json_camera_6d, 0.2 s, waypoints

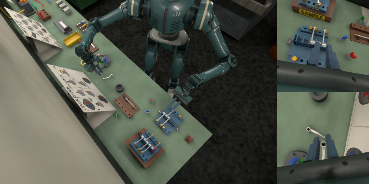R -262 -134 1157, 36 53 77, -48 81 -33, 16. L 199 90 1004, -58 73 36, -66 -68 31, 16. Base. Camera 1062, -7 -44 -90
{"right": {"position": [-0.262, -0.134, 1.157], "rotation": [0.799, 0.251, -0.547, -0.483, 0.810, -0.332], "gripper": 0.016}, "left": {"position": [0.199, 0.090, 1.004], "rotation": [-0.475, 0.060, -0.878, -0.663, -0.681, 0.312], "gripper": 0.016}, "base": [0.000, 0.000, 0.000]}

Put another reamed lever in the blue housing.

{"right": {"position": [-0.223, -0.117, 1.129], "rotation": [0.693, 0.297, -0.658, -0.583, 0.767, -0.268], "gripper": 0.000}, "left": {"position": [0.192, 0.075, 1.000], "rotation": [-0.407, 0.060, -0.911, -0.659, -0.710, 0.248], "gripper": 0.016}, "base": [0.000, 0.000, 0.000]}
